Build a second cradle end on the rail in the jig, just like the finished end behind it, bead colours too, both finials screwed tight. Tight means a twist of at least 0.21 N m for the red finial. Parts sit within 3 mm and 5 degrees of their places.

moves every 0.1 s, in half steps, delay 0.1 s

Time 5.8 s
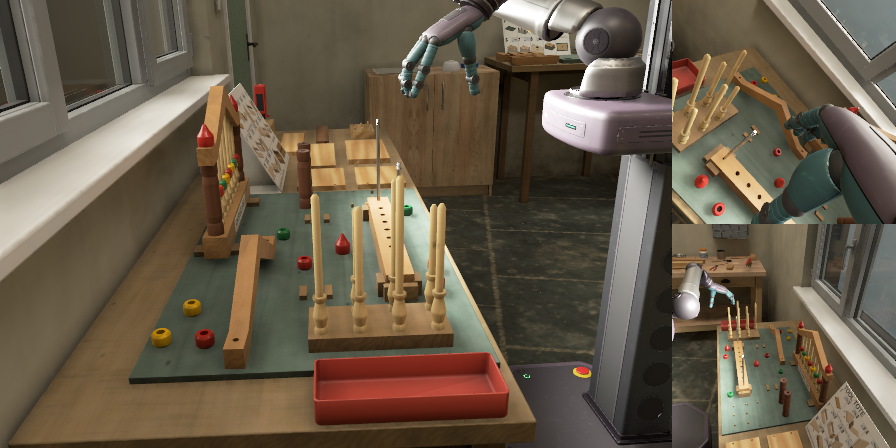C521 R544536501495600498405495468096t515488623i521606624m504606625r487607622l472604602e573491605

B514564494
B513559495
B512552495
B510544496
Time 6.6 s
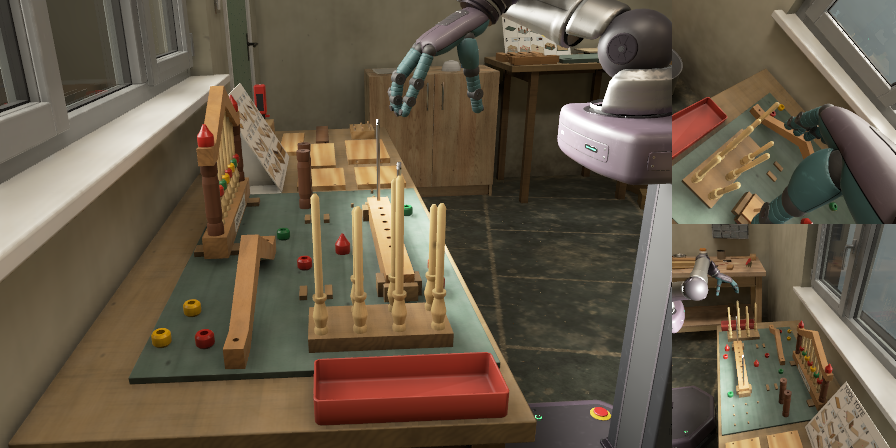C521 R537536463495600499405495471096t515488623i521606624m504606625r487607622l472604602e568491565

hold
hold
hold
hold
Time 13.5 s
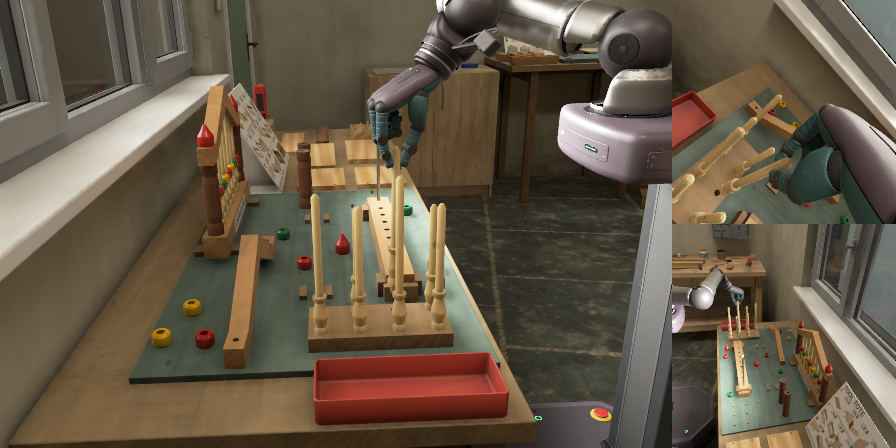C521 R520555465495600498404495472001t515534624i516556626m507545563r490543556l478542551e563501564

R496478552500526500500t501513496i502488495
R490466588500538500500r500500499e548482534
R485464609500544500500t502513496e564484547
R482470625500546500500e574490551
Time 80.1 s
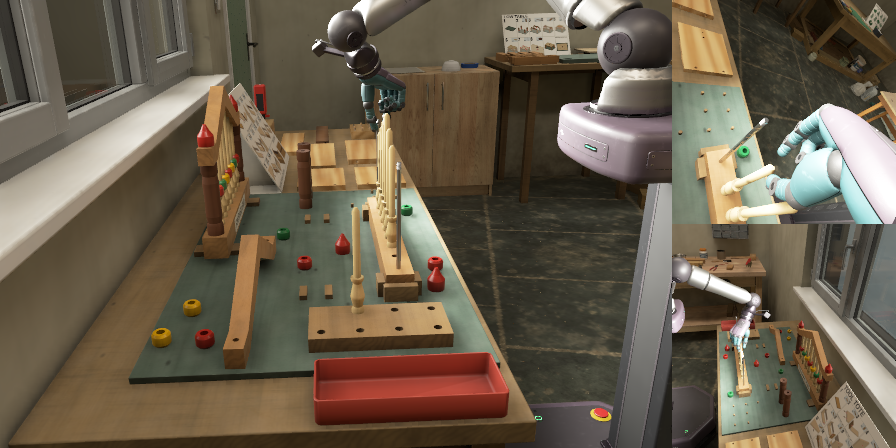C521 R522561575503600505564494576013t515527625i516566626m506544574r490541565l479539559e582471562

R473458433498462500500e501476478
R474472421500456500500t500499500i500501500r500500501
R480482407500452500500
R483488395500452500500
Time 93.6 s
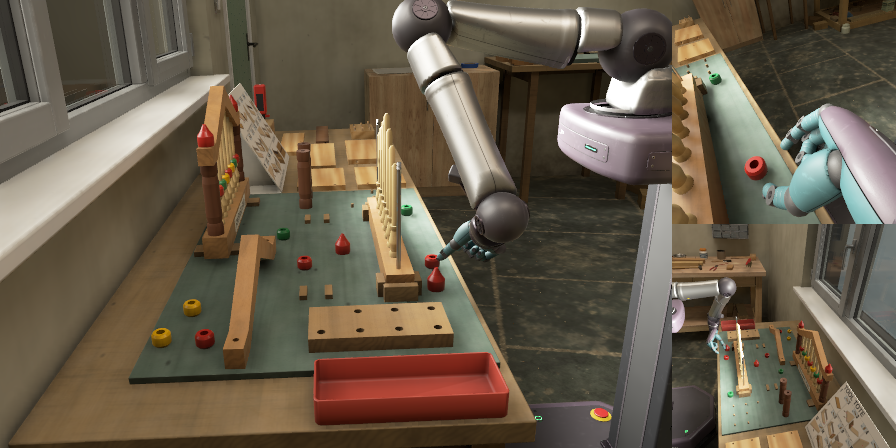C521 R552612509449570549569500572027t515518625i515576625m507544574r490540566l479539559e536510511

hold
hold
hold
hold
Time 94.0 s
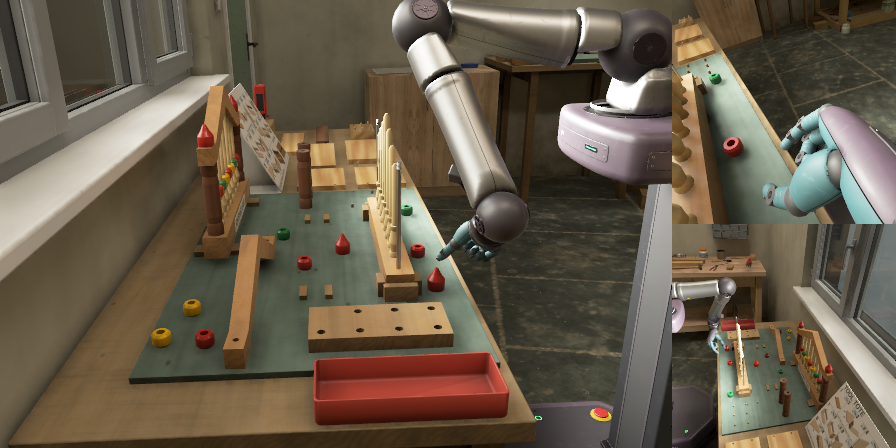C521 R552612509449571549569500572027t515518625i515576625m507544574r490540566l479539559e536510511

hold
R499490526500492500500
R493482554500482500500
R482480587500470500500
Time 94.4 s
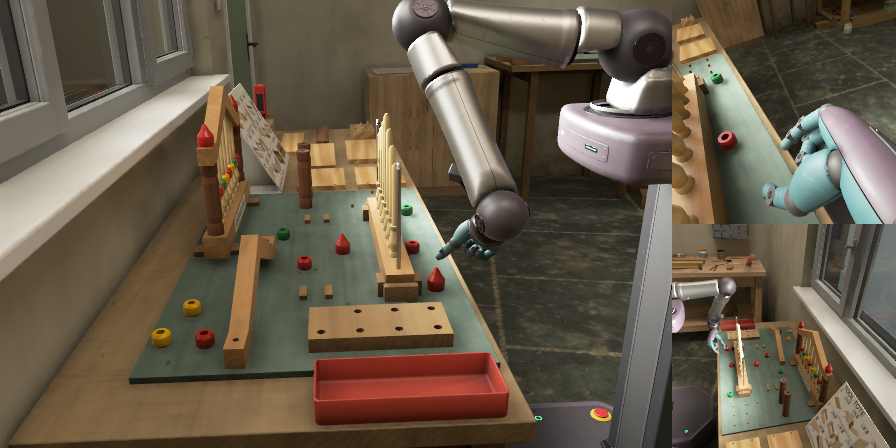C521 R551611511448571548567500574028t515518625i515576625m507544574r490540566l479539559e536509511

R471488603498464500500e519454557
R473504601498468500500
R482516585500476500500
R493516554500486500500
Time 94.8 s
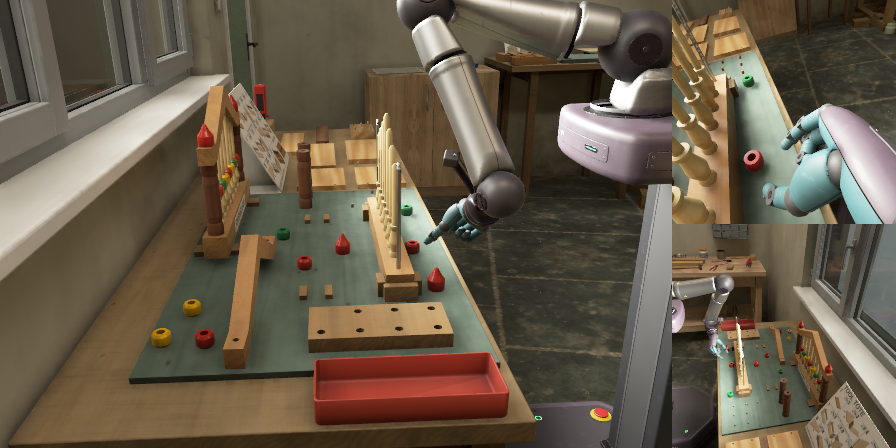C521 R546610527440571536552500585028t515518625i515576625m507544574r490540566l479539559e539502520

hold
hold
hold
R488512509
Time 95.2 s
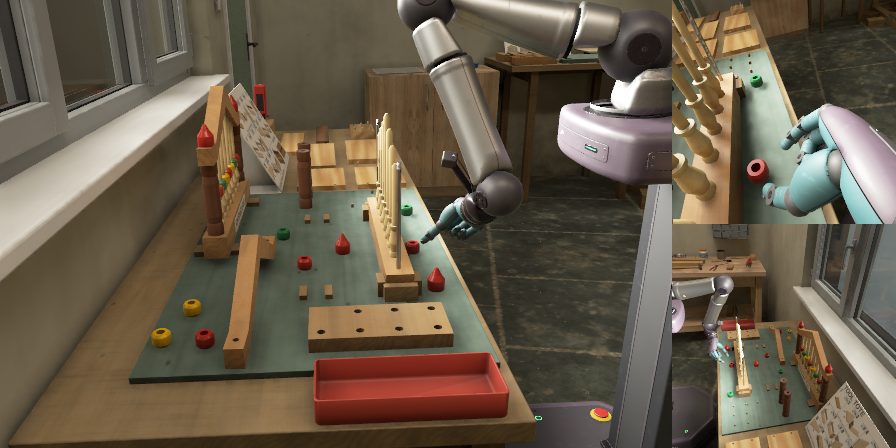C521 R546611532438571534548500588028t515518625i515576625m507544574r490540566l479539559e540502523

R473524517
R465534522
R467536520
R471534519
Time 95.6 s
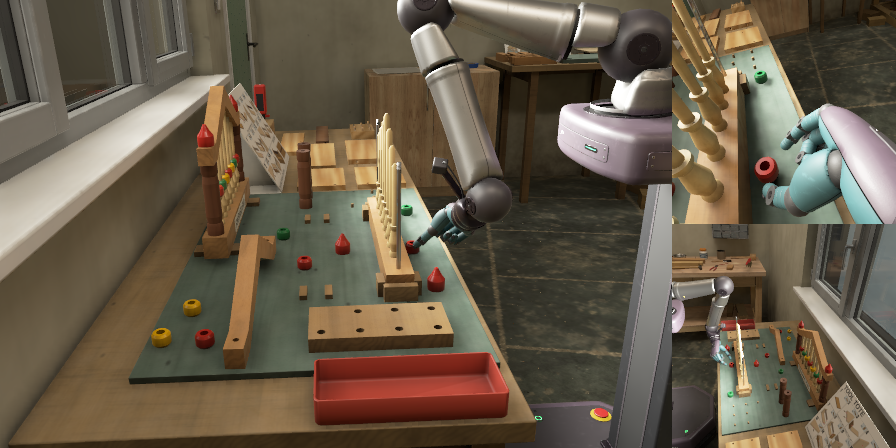C521 R542615534438571534548500588028t515518625i515576625m507544574r490540566l479539559e540503524

R477528515
R486518509
hold
hold
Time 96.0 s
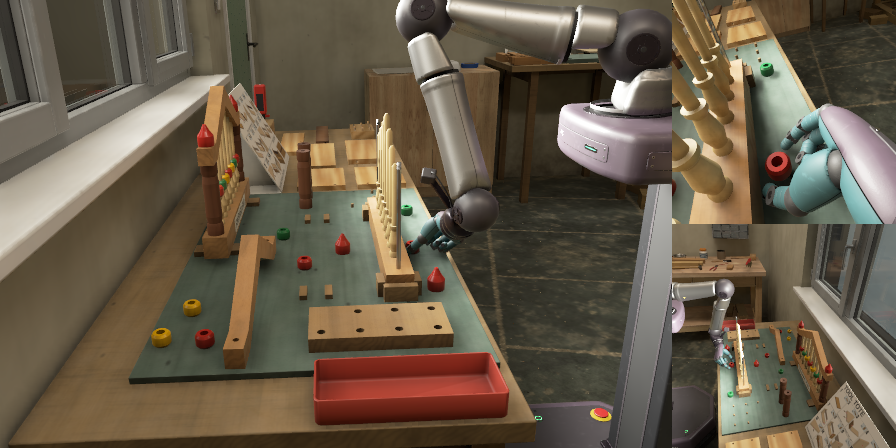C521 R537620536438571534548500588028t515518625i515576625m507544574r490540566l479539559e539507525

Rt500507500i500495500
hold
Ri500495500
Rt500505500i500495500
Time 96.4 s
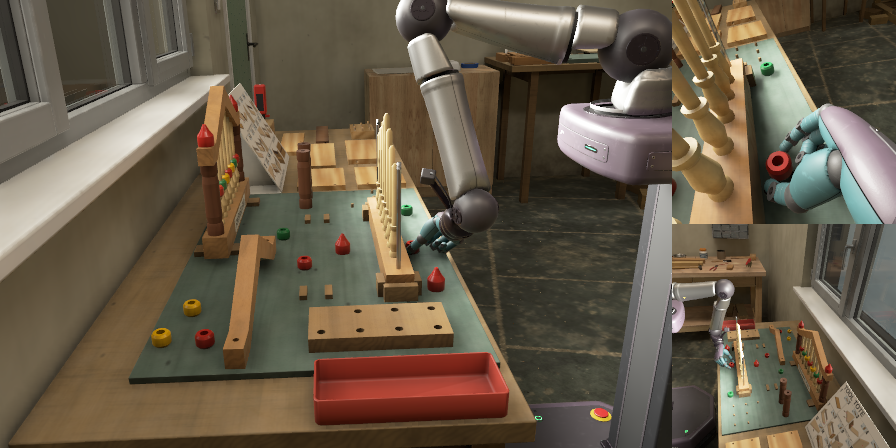C521 R537620536438571534548500588021t515522625i515573625m507544574r490540566l479539559e539507525

Rt500505500i500495500
Ri500495500
Rt500505500i500495500
Rt500502499i500498499
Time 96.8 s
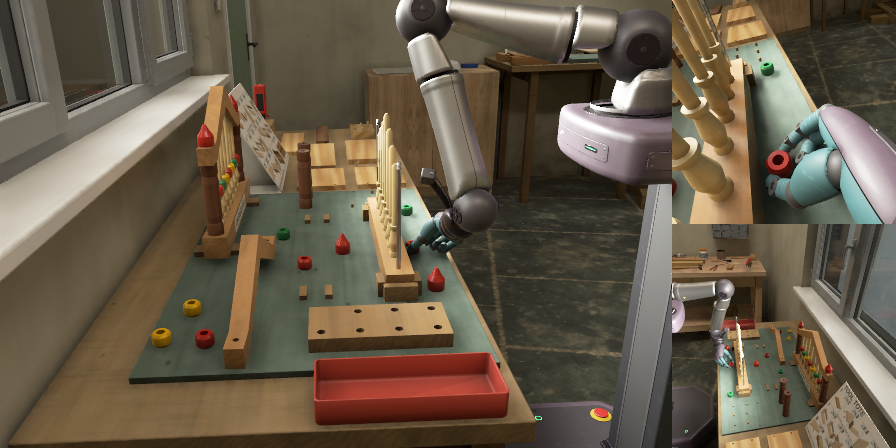C521 R537620536438571534548500588014t515527625i515568626m507544574r490540566l479539559e539507525

Rt500507498i501494498m500500498r500500499l500500499
Rt500512496i501489497m500500497r500500497l501500497
Rt501513496i502488497m500500497
Rm500500497r500500497l501501497
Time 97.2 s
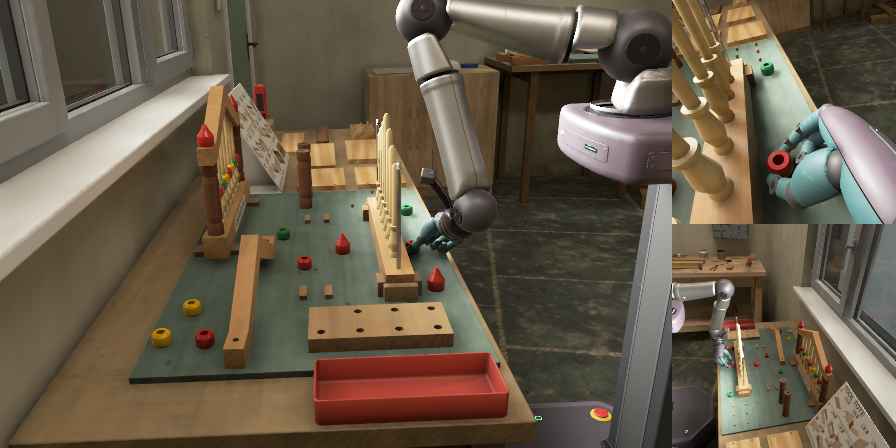C521 R537620536438571534548500588011t515529624i515567625m507544572r490540564l479539558e539507525

Ri502488497m500500497r500500497l501500497
Rt501511497m500500497
R502498500m500500497r500500497l500500498
R502490500
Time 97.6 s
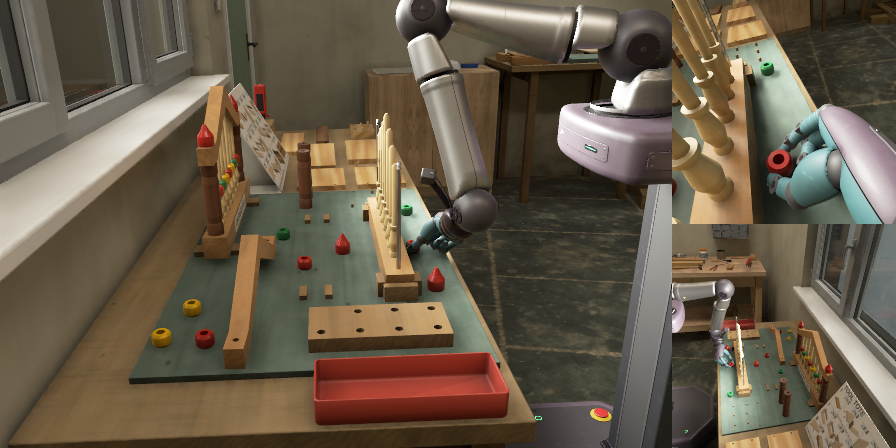C521 R537620536438571534548500588011t515530624i516567625m507544569r490540561l480539555e539507525

R502480498m500500497r500501497l500501498
R502474498
R502474500m500500497l500501498
R502470502r499501498
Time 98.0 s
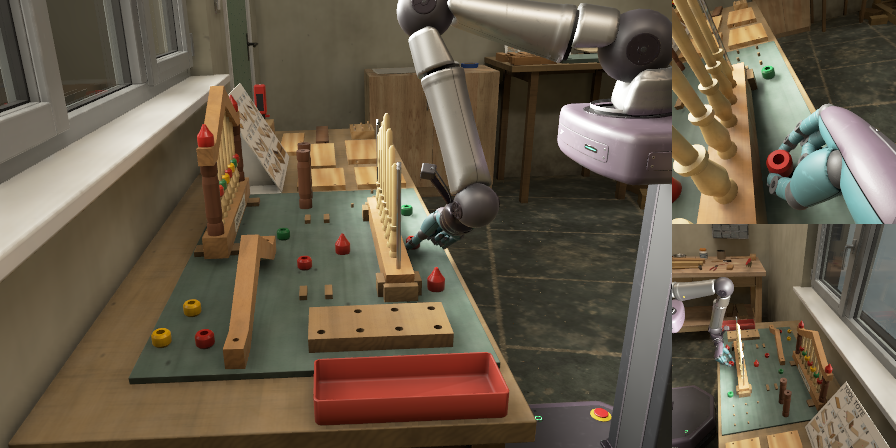C521 R537617536438571534548500588011t515530624i516567625m507544565r491541558l479540552e540504525

R500466502
R500474502m500501499r499501499l500501499
hold
hold
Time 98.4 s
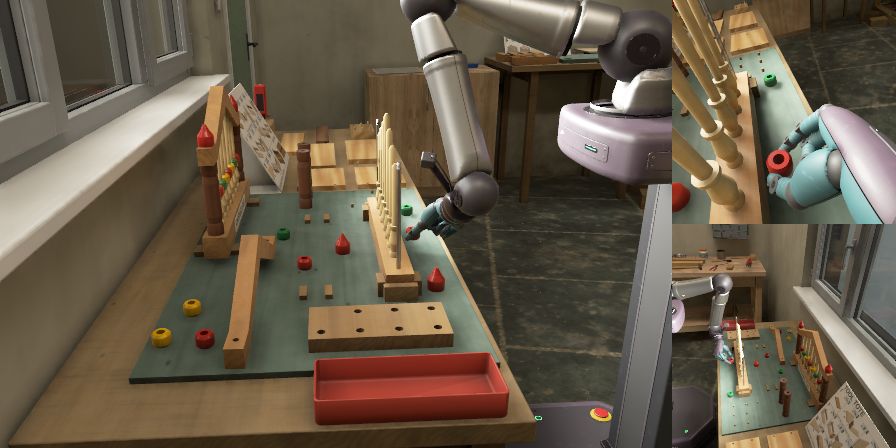C521 R537613536438571534548500588011t515530624i516567625m507545563r490542556l478541551e541499525

Rr500502499
hold
R502494500
R504468496502498500500
R506436490502496500500e518442501
R513406471500492500500e528414493
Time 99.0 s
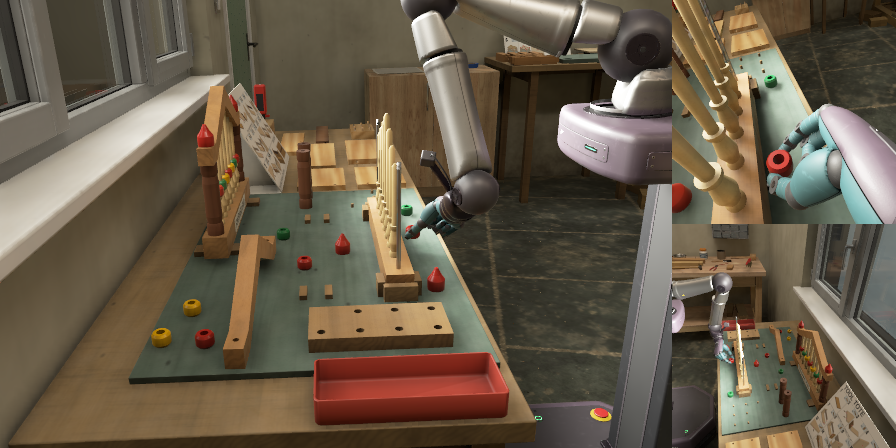C521 R537612536438571534548500588011t515530624i516567625m507545563r490543555l478542551e541498525

R518390449500488500500e535400482
R519388429500484500500e538400466
R514392421502482500500e540406460
R504390422502480498500
